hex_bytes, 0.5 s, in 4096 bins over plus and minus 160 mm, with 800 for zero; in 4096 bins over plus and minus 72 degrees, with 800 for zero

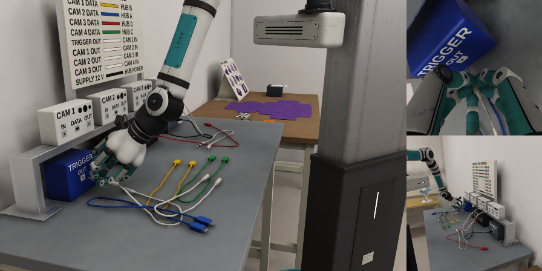R -257 351 807, -67 74 6, 69 65 -32, 13, tips 0 -14 143, 10 -4 142, 11 10 143, -11 10 144, -10 -4 142. Base. Camera 401, 0 29 96, 100 0 0

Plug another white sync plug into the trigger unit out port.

7F27C183D80280B809FFF800800800800800800800800800800800800800800800800800800
